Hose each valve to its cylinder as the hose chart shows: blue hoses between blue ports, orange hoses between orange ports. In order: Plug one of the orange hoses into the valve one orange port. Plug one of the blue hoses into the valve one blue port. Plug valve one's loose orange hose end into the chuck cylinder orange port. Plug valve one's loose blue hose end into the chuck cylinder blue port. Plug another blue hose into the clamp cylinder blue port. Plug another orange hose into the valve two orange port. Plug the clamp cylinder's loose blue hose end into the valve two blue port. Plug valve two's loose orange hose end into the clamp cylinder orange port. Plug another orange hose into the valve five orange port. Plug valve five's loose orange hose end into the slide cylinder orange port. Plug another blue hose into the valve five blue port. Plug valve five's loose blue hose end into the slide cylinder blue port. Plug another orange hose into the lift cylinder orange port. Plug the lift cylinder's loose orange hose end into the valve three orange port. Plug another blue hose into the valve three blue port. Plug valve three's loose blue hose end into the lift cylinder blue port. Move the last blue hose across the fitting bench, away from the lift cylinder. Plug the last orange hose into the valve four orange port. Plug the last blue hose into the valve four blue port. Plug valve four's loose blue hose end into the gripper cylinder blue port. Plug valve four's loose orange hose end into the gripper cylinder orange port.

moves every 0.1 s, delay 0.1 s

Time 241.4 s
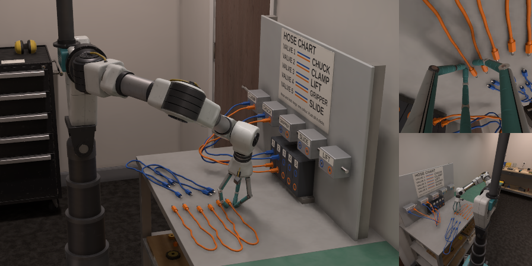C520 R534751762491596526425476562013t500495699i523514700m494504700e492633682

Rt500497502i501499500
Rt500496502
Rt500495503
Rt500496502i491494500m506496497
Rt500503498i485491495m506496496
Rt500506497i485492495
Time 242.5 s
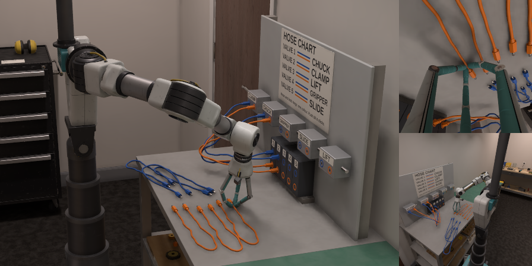C520 R534752762491596525425477562002t500497697i511507697m495504698e492633682

hold
Rt500504500
Rt500506499i487492495
Rt500508498
Rt500509497i486491494
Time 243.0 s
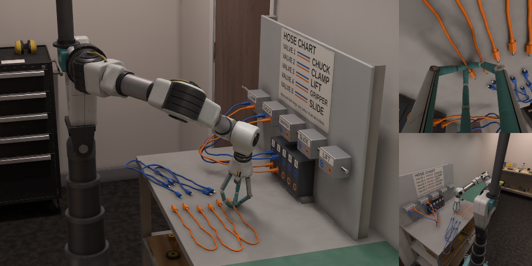C520 R534751762491596525425477562002t500497699i510507697m494504698e492633682

Rt500510496
Rt500511495
R497497501t500512494
R498491501t500513494
R500483502500502500500t500506497
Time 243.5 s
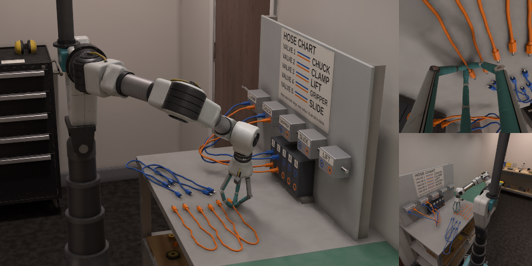C520 R534751762491596525425477562002t500498698i510507697m494505698e492633682

R503476502500506500500t500503499e496491495
R509473503500513500500t500502500e495489494
R514474505500520500500t500502499e496491495
R519478507500526500500t500503499e498493498
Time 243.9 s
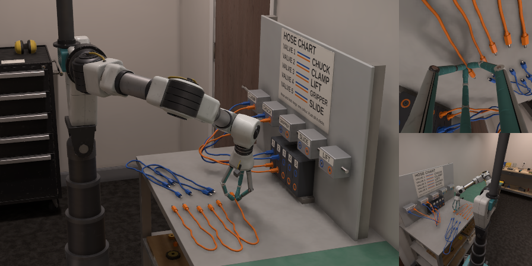C520 R537744763493596526431477569002t500495699i510506697m494503698e491630681

R523481508500530500500i486492494
R526484508500532500500
R527487509500533500500
R528491509500533500500
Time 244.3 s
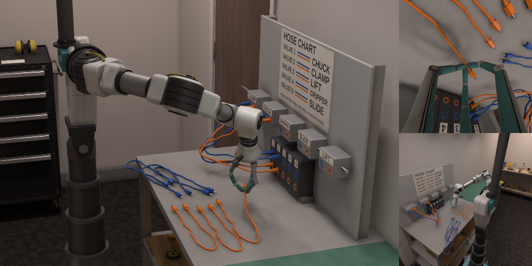C520 R546738765503596527459477588002t500495699i510505697m494503698e491628681

R528494510500533500500
R528498510500533499500e511501513
R528501510500533499500e513501517
R526504509500533499500
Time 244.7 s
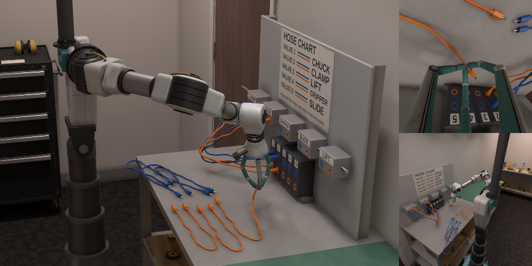C520 R556737768513596524496477597002t500495699i510505697m494503698e494628685

R523504509500533500500
R519505508500533500500i485493494
R516504507500532499500
R513504507500531499500
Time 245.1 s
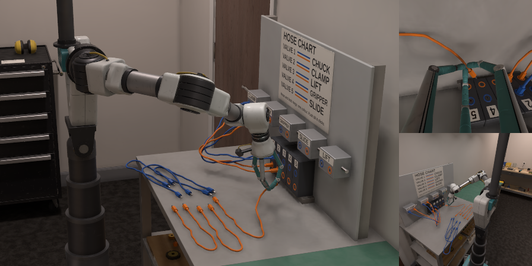C520 R565739770521596517534477591002t500495699i510504697m495503698e499630691

R512503507500529499500e510504517
R509503506500524500500e508503514
R507501504500517499500
R502501502500510500500
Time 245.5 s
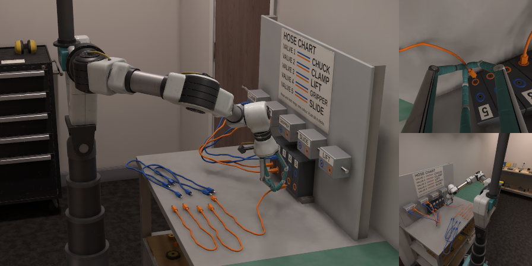C520 R570740772525596509561477576002t500495699i510504697m495503698e502631697

hold
R499498501
hold
hold
R502499502500502500500
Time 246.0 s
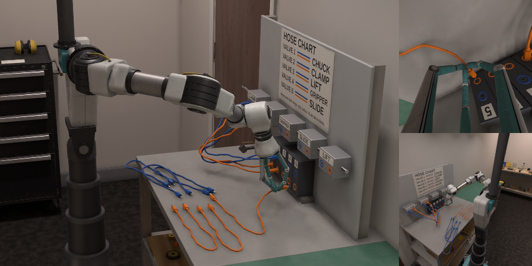C520 R571740772526596508566477572002t500495699i510504697m495503698e503632698

R505499503499503501500
R508498504499505501500
R508498504499505502500
hold
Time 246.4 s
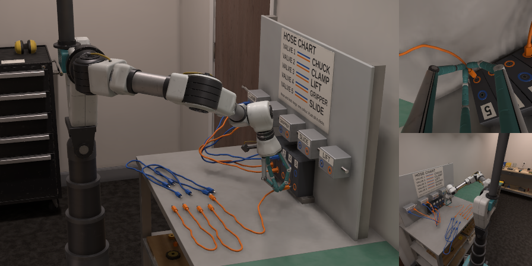C520 R573741773525597506569478569002t500495699i510504697m495503698e504632700

R501498501
hold
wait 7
R500500501
R502501501
